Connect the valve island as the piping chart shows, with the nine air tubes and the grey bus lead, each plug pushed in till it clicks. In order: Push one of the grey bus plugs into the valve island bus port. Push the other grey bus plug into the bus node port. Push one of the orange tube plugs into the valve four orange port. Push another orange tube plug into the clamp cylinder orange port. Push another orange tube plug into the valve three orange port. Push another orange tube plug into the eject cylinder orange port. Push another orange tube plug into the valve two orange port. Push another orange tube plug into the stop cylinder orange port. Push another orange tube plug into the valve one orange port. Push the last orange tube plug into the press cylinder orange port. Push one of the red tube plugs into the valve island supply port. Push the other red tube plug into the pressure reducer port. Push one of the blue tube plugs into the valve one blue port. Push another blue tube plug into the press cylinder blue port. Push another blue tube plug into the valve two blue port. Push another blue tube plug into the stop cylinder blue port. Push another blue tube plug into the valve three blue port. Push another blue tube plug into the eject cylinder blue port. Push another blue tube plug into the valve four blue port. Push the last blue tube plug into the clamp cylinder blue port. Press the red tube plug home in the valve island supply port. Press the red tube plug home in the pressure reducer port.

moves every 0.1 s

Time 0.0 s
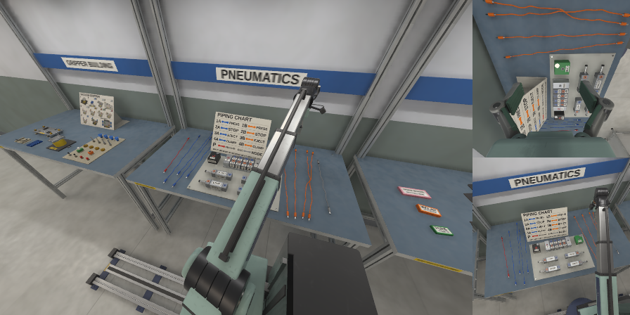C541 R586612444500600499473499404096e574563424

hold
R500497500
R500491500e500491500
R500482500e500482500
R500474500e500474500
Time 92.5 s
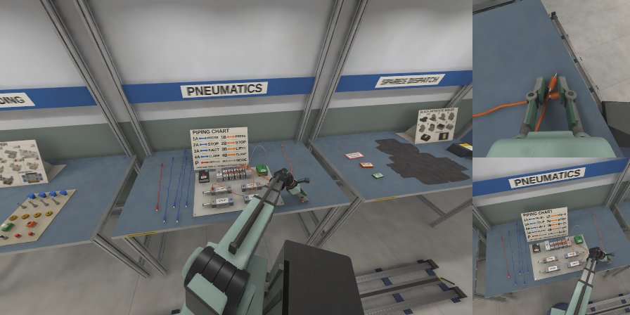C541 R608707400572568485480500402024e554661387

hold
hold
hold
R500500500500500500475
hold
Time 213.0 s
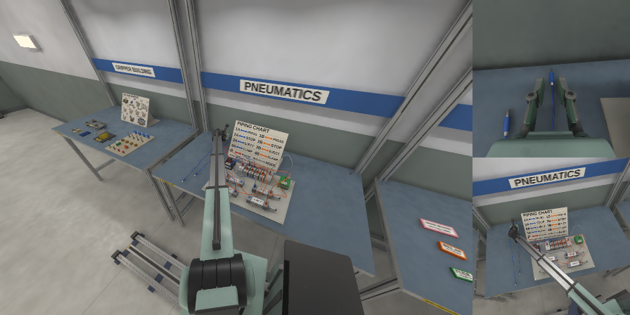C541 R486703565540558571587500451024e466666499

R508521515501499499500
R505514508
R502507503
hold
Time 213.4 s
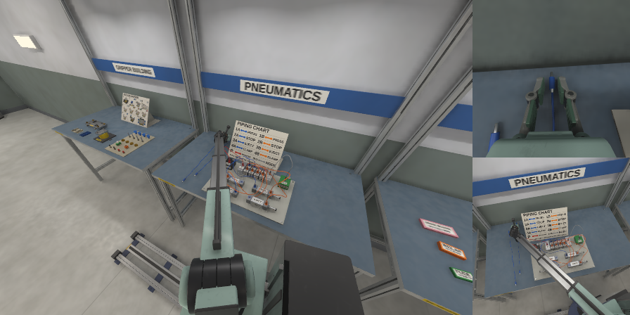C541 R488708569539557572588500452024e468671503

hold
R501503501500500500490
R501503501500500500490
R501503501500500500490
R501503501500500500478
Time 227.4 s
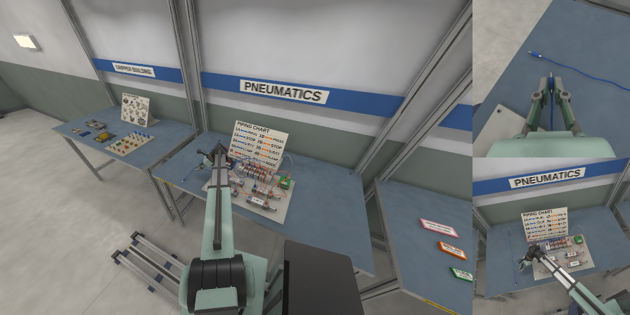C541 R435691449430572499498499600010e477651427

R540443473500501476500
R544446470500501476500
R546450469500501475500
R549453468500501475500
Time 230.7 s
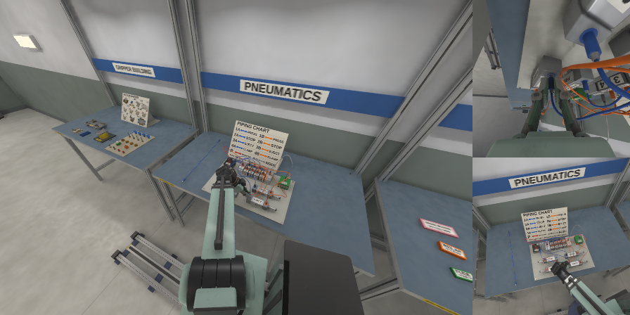C541 R517695395557582501500499600010e486643370

hold
hold
R500505500
R500509500
R500511500499500501500
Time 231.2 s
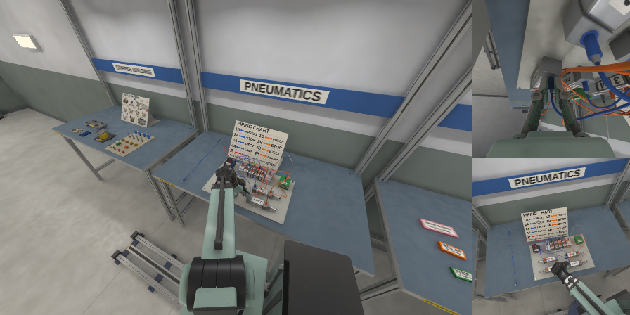C541 R517696395558582501500498600010e485644371

R500512500
R500510500
R500508500
R500504500
R501500501
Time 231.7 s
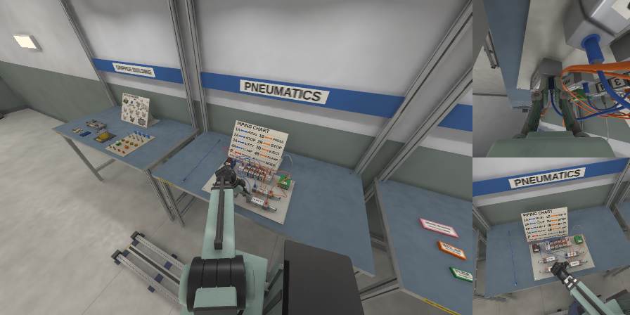C541 R517696395558581501500499600010e485645371

hold
hold
hold
R500500500500500500514
hold
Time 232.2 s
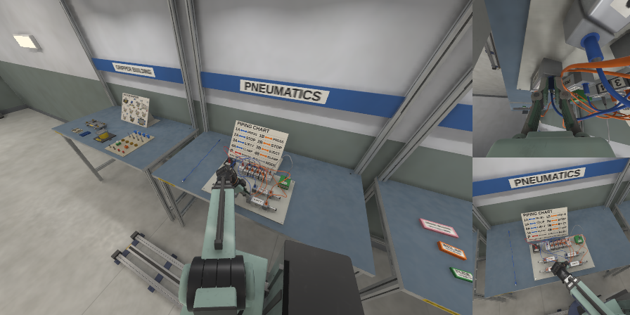C541 R517696395557582500500500600010e486644371

hold
hold
hold
hold
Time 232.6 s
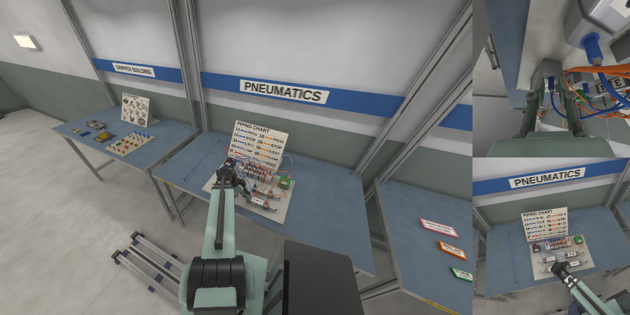C541 R517696395557582500500500600024e486645371

R497494500
R490484500
R480470501500498501500
R471458504500495502500
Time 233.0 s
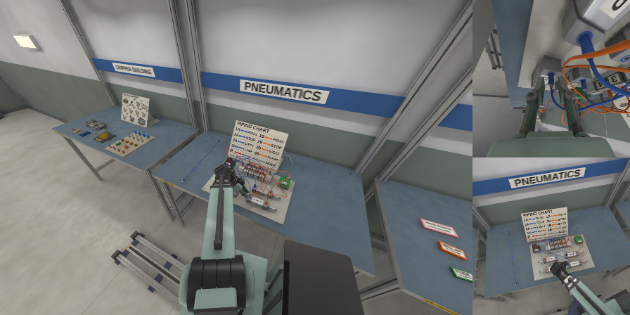C541 R514692395557582501500500600024e483641371

R467453512500488504500
R468455524499479508500
R472461534498471510500
R476467540497466512500
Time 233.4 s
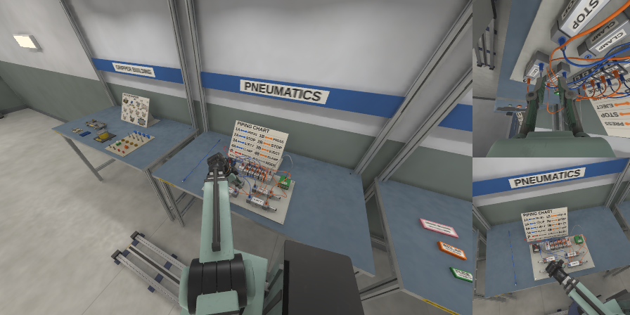C541 R503676402549587511479500598024e478627371

R478473542496465512500
R479478543495465512500
R480484544494465511500
R481487544493465510500
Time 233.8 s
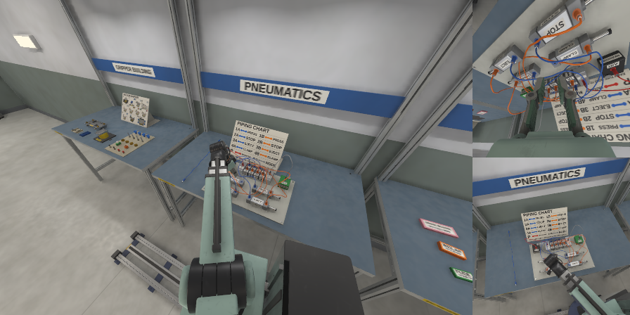C541 R496668416529593522441500581024e481617380

R482490544492465509500
R481491545490465508500
R480492545489465507500
R480494545489464506500
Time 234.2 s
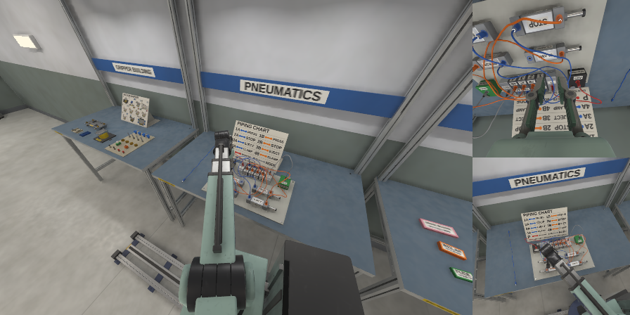C541 R489664431511598519414500550024e484612397

R480496543488465505500
R481498542488465504500
R481500543487465503500
R480500544487465501500
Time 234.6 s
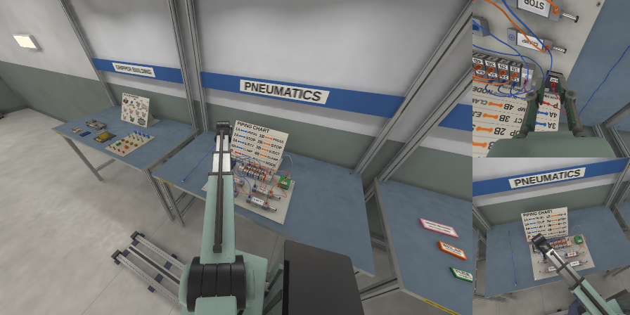C541 R483663446500600507401499510024e483609418

R480500545487465500500
R479501545488465498500
R481502546488465497500
R482502546488465496500
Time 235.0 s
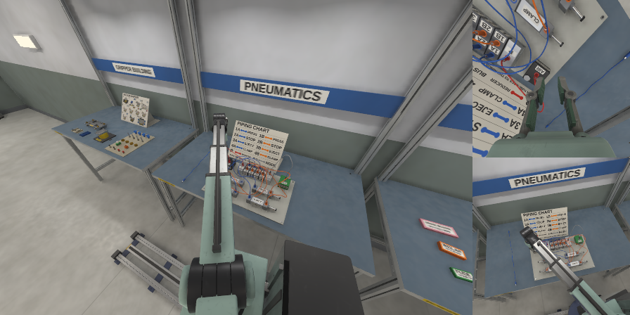C541 R476664462502600492405499469024e476609442

R482503546489465494500
R483505546489465493500
R483507545490465492500
R484508545491465491500
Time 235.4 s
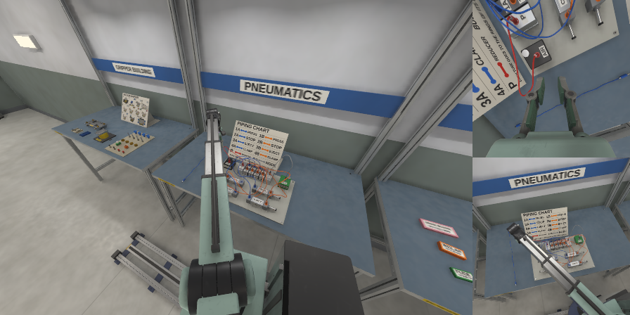C541 R470665478516597482426499433024e464612464

R484509544492465490500
R485511543494465489500
R485514542495465489500
R486516541496465488500
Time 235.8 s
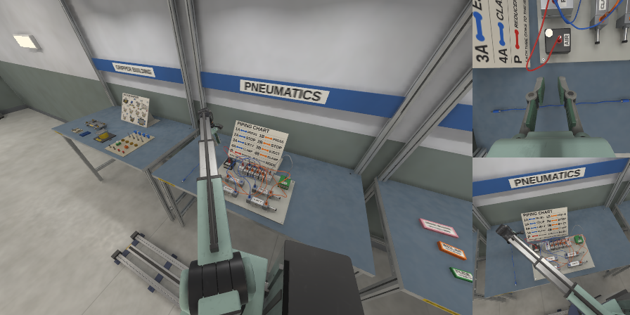C541 R465669493535592484460499408024e449617477

R487517541497465487500
R487519542498465487500
R489521542500465487500
R488521542501465487500
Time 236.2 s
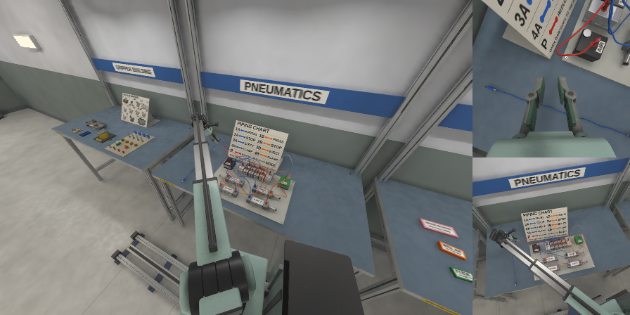C541 R461675508552585499501499400024e437627483

R489521541503465487500
R489521540504465488500
R490521539506465488500
R491522538507465489500
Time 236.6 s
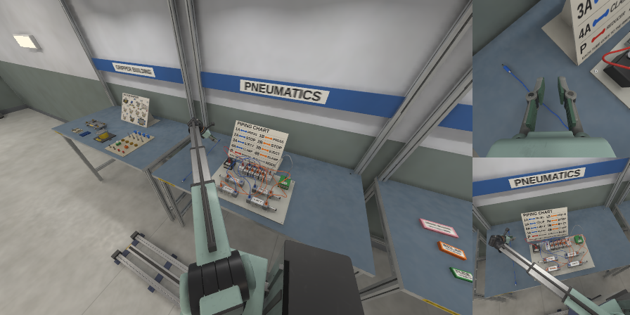C541 R457681520559578522536499407024e430638483

R492523539508465490500
R492524539509465491500
R492523538509466492500
R492521535510468493500
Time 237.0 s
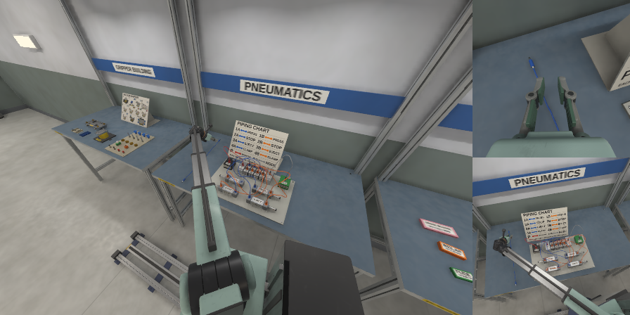C541 R454690536551566555574499433024e432650480

R493516530509473495500
R495512522507480497500
R497507514505487498500
hold
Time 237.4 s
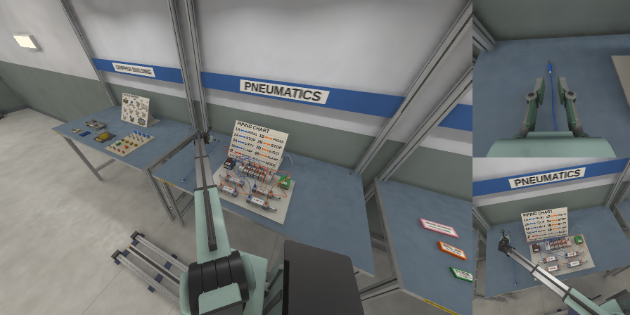C541 R451695544537558572589499455024e437659479

hold
hold
hold
R505508508500499501500
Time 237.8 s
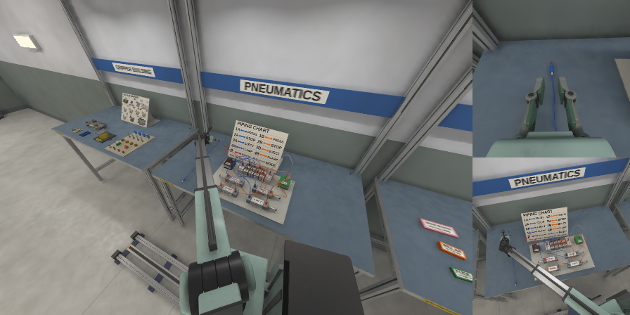C541 R451695545536557574590500457024e437659478

R508515517499499501500
R513522525499498501500
R513523528
R513523526
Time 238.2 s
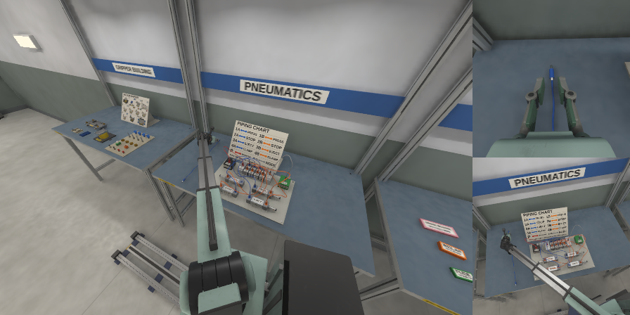C541 R455702552534558574591500458024e441664485

R511521522500499500500
R509518516
R506514510501499499500
R503508505
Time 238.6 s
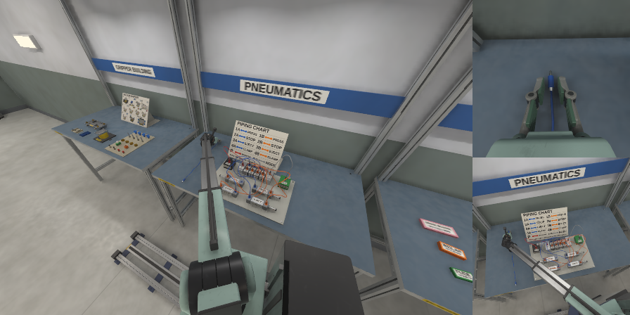C541 R458708558533558574591500459024e445670491

hold
hold
R501504502500500500490
R501504502500500500490
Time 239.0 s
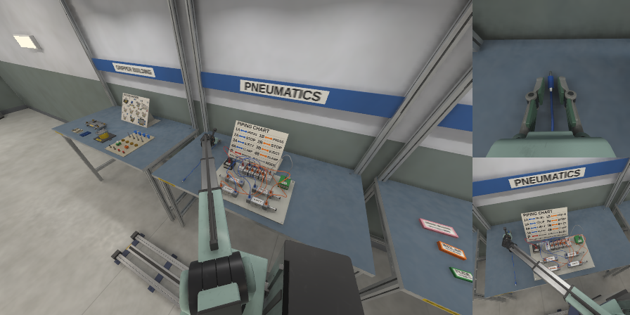C541 R458708559534557575591500459023e445671492

R501504502499500501490
R500504502499500501491
R500504502499500500493
R500504501500500500493
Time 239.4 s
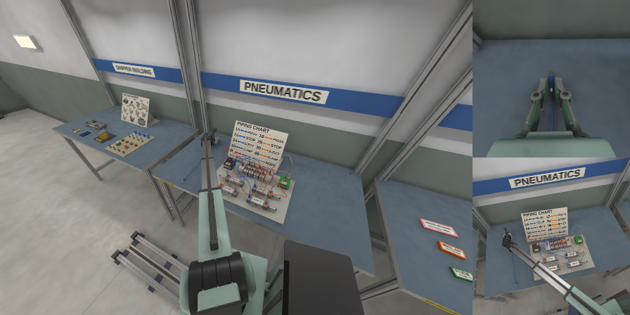C541 R459708559533557575591500459011e445671492

R499504502500500500489
hold
R499502501
R499493500497500502500
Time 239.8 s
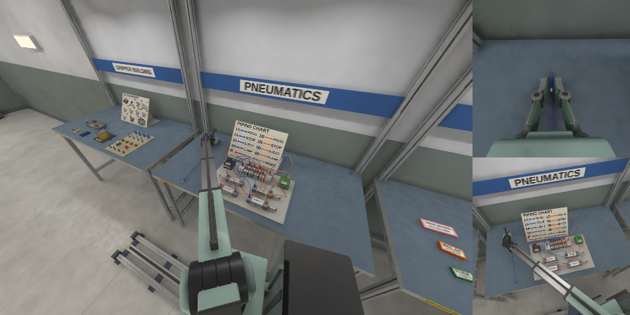C541 R459708559534557575591500459010e445671492

R499482496495500503500
R499467483491502504500
R501457467488504505500
R503454452486506507500
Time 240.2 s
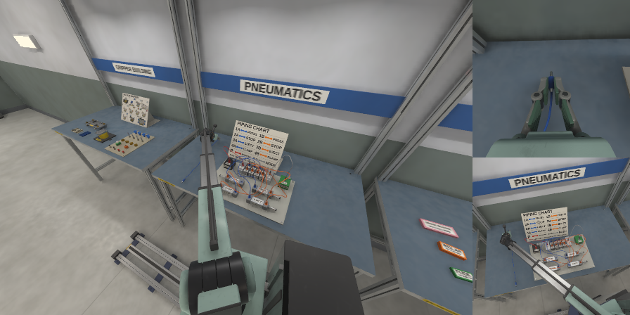C541 R459697552532567567590500457010e445659490

R506455442485507508500
R508458435485508508500
R508460432485509508500
R509461430486509508500
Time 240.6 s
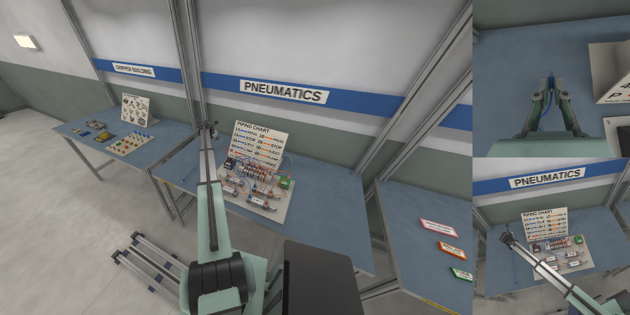C541 R461684533531578554586500450010e448638477

R510462430486510508500
R512462430486510509500
R513464431486510509500
R516467430486511510500
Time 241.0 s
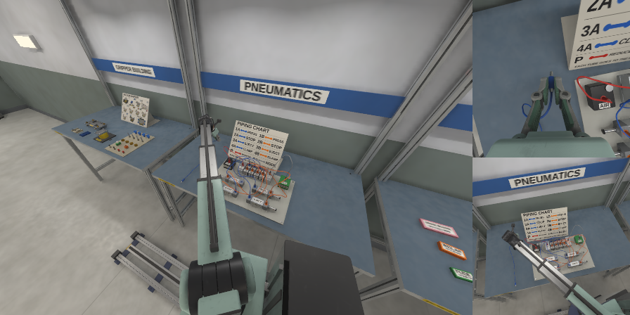C541 R465670506527590535579500439010e454621462

R518469429486511510500
R521472429486511511500
R524475430486511512500
R530479432487512513500
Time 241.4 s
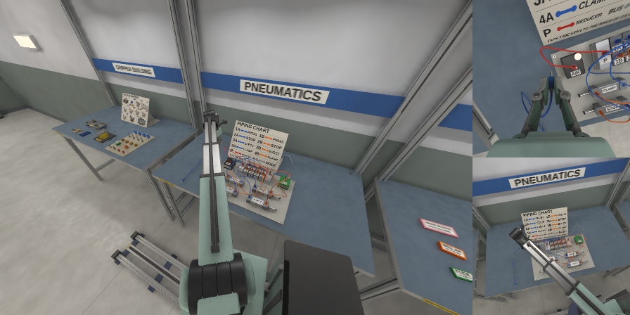C541 R472660481517597517571500430010e464609448

R538483434487512513500
R548487439487512514500
R556490446487512515500
R564493456487512515500
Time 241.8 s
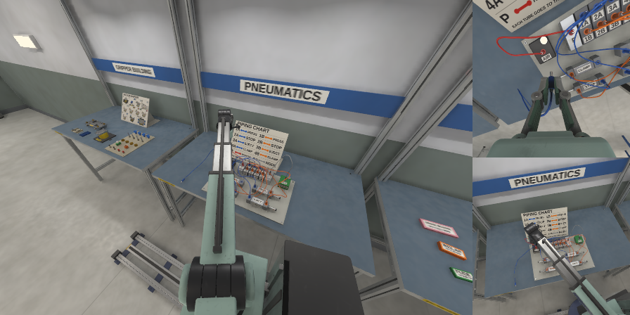C541 R488656461501600501560500420010e484603436

R569496465488512515500
R572501474489512516500
R574506481490512516500
R576511490490512516500
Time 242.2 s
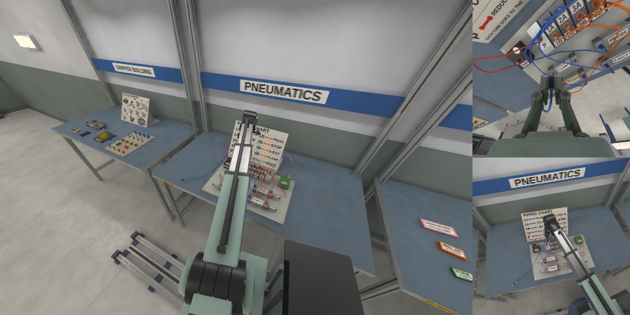C541 R513656452482598490549500413010e515603432

R576515496491511516500
R576521501492511516500
R574527503492511517500
R567537503493511516500
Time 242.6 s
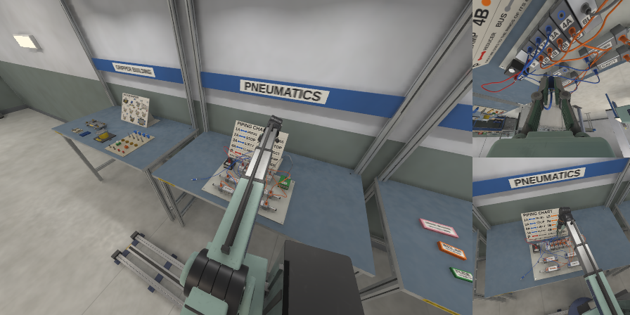C541 R539664452461591484536499407010e548612436

R558546502494511516500
R544551500496509513500
R532551500497507510500
R518542500
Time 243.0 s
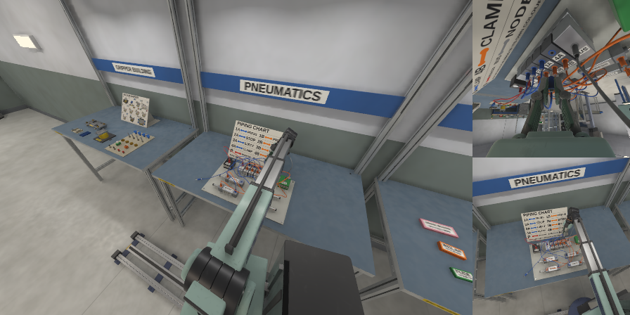C541 R554681452445582484527499404010e572631438

R508532500
R502518499
hold
hold
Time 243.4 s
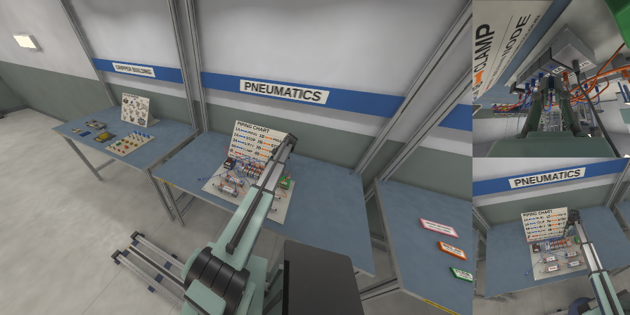C541 R555687452445582485526499403010e574639438

hold
R499501500
R499504500
R499508499
R499509499
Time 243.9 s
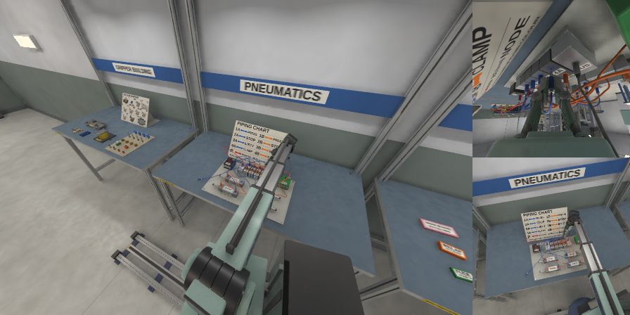C541 R555689452445582484526499403010e574640438

R500509499
R500508499
R500507500
R500505499
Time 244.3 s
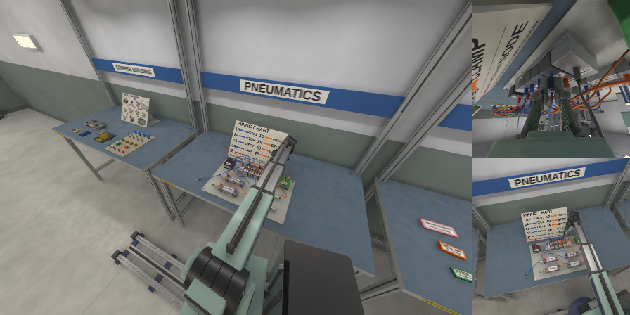C541 R554691452445582485526500403010e574642438

R500504500
hold
hold
R500505499
R499509499
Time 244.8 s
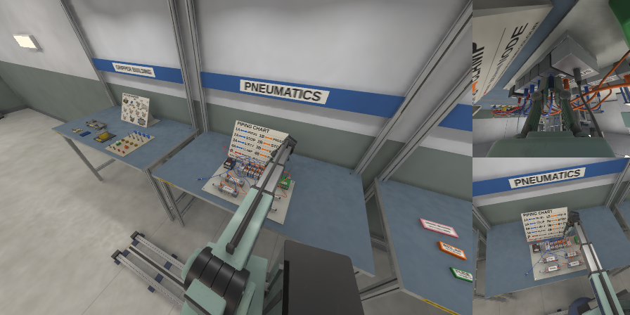C541 R554692452445582485526500403010e574643438

R499511499
R499513500
hold
R500508500
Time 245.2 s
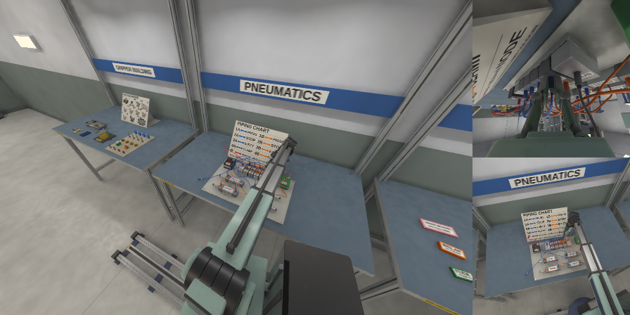C541 R554693452444582485526500403010e575645438

R500504499
R500500499
R500499499
hold
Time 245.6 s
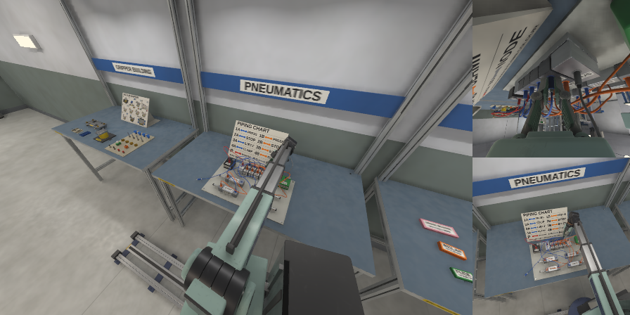C541 R554693451445582485526500403010e574644437

hold
R500499499500500500515
R500499499500500500514
hold
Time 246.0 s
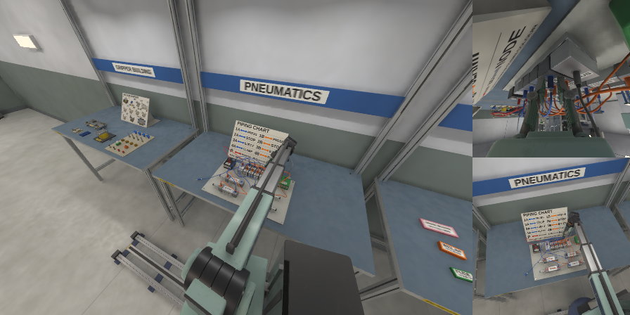C541 R554693451445582485526500403025e574644437

hold
R504495502
R510485504
R518470507500501499500
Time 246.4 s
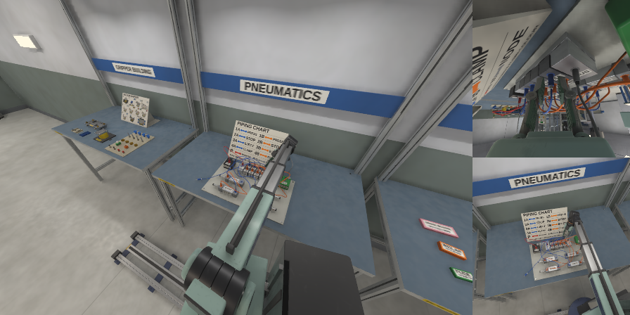C541 R556691452445582485526500403024e575642438

R524454511500504497500
R517447512501510493500
R500447511502519487500
R481456506502526483500
